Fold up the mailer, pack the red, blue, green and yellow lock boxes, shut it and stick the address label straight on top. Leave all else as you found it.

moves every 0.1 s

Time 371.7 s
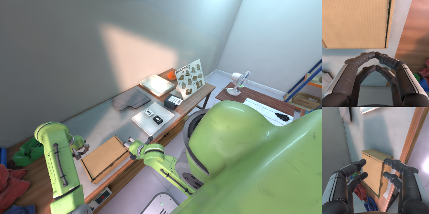C545 R456652323441567544554574459040t518472647i518528647m482527646r482472647e557624254 L390648316483597517429500430000t518504646i518494646m482496646r482506646e434619243 E455545

Lt500482490i500527484m500526484r500474485 B499496500
Lt500479488i500531481m500529481r500471482 B497488500
Li500531480m500530480r500470481 B495478500
L504498501t500479487 B493468500
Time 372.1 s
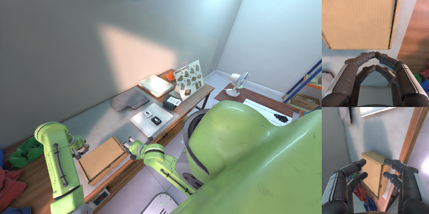C545 R457652323441567545554574460040t518472647i518528647m482527646r482472647e557624255 L391648316484597517429501430000t518504646i518494646m482496646r482506646e435619244 E455545

B491459500
B490451499
B488445499
B487441500
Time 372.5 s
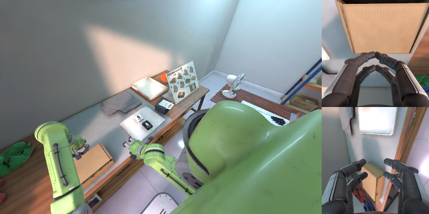C545 R456652323441567544554574459040t518472647i518528647m482527646r482472647e557624255 L391647316483597517429500430000t518504646i518494646m482496646r482506646e435619244 E455545

B486438500
B486437499
B486437499
B487439500
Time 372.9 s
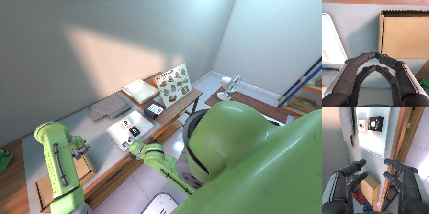C545 R456652322441567544553574459040t518472647i518528647m482527646r482472647e554624253 L390647316483597517429500430000t518504646i518494646m482496646r482506646e431619241 E455545

B488443500
B489449500
B490457499
B492465500
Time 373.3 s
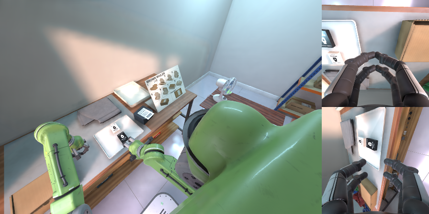C545 R455652322440567544553574459040t518472647i518528647m482527646r482472647e554624253 L390647315483597517429500430000t518504646i518494646m482496646r482506646e432619241 E455545

B494474500
B497483500
hold
hold
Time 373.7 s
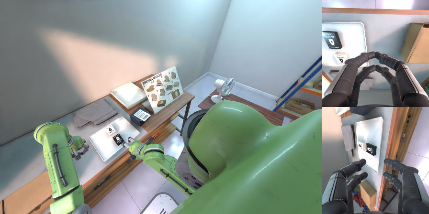C545 R455652322440567544553574459040t518472647i518528647m482527646r482472647e556624254 L390647315483597517429500430000t518504646i518494646m482496646r482506646e433619243 E455545

hold
hold
hold
hold
